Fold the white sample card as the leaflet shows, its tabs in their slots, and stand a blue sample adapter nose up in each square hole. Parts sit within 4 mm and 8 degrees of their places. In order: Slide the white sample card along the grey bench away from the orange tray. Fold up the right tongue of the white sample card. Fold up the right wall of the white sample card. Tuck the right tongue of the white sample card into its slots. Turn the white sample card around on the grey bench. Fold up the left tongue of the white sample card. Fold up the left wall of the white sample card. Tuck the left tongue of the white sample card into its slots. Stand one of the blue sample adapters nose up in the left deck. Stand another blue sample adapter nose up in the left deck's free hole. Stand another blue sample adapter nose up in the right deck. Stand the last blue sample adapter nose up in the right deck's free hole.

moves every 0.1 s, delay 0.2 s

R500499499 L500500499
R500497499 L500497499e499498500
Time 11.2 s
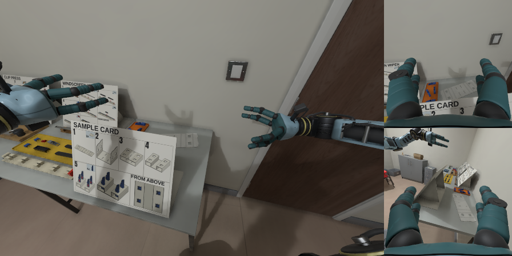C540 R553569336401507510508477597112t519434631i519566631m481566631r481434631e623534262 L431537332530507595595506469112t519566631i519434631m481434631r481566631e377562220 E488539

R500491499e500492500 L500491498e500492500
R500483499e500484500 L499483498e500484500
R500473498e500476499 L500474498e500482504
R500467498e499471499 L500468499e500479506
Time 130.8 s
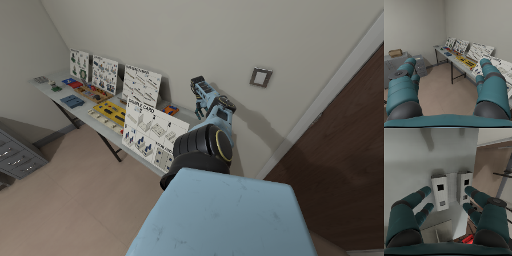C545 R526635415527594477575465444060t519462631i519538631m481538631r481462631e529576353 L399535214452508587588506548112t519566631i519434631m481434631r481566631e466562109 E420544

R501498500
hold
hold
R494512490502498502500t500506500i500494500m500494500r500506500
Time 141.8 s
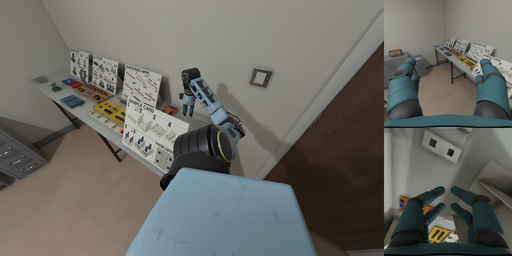C544 R499619403496600504491504401020t519481631i519518631m481518631r481482632e541591341 L399535214452507587588506548112t519566631i519434631m481434631r481566631e466562109 E420544

R490505515497486484500
R490505515497486484500
R490504515497486484500
R491504515497485484500
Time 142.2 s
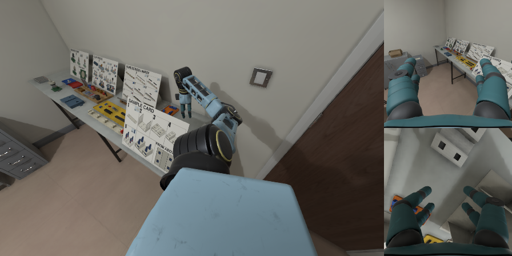C545 R496621407512599501506500400061t519461631i519539631m481539631r481461632e536582349 L399535214452507587588506548112t519566631i519434631m481434631r481566631e466562109 E420544

R491504515497485484500
R491505515497485484500
R490505515497485484500
R491505515497485485500
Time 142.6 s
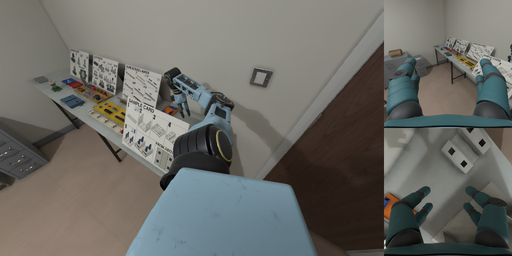C545 R493623412528596500520494402063t519461631i519539631m481539631r481461631e527573355 L399535214452507587588506548112t519566631i519434631m481434631r481566631e466562109 E420544

R493503516497486485500
R495502516498487486500
R496500512500491490500
R496499507
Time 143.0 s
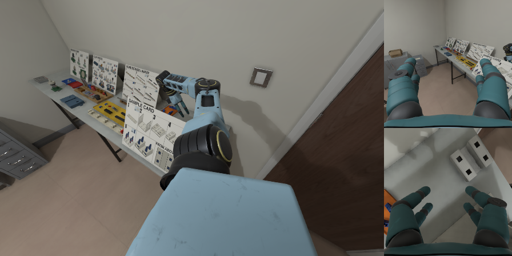C545 R491625417546589502535484408063t519460631i519539631m481540631r481460631e512556358 L399535214452507587588506548112t519566631i519434631m481434631r481566631e467562109 E420544

hold
hold
hold
hold
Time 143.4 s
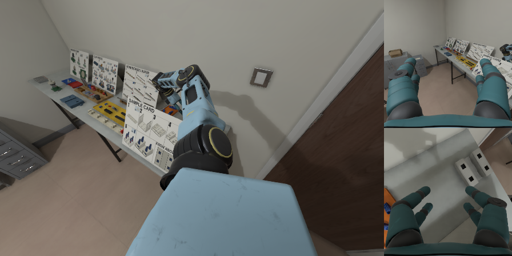C545 R490625419550587504538482409063t519460631i519539631m481540631r481460631e506553358 L400535214452507587588506548112t519566631i519434631m481434631r481566631e467562109 E420544

hold
R500498498
R498497498500499501500
R496496497500498501500e498495500
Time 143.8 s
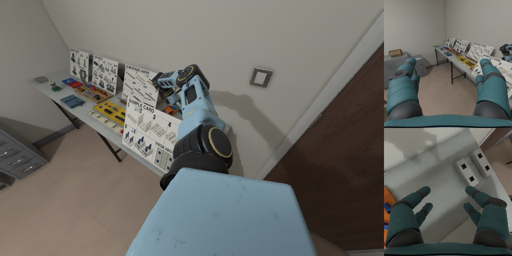C545 R490625419550587505539483409063t519460631i519539631m481540631r481460631e506553358 L399535214452507587588506548112t519566631i519434631m481434631r481566631e467562109 E420544

R494494497499496503500e500491499
R492492496499495504500e501489500
R492490495499495505500e505485498
R493489493499495506500e508484499
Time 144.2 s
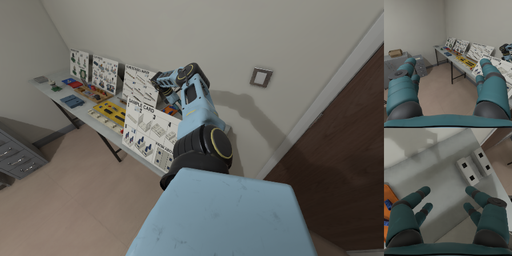C545 R488623419548588506542483411063t519460631i519539631m481540631r481460631e506551358 L399534214452507587588506548112t519566631i519434631m481434631r481566631e466562109 E420544

R496488492499495506500e511482498
R500488491498496507500e515482497
R505490489497497508500
R509493487496498508500
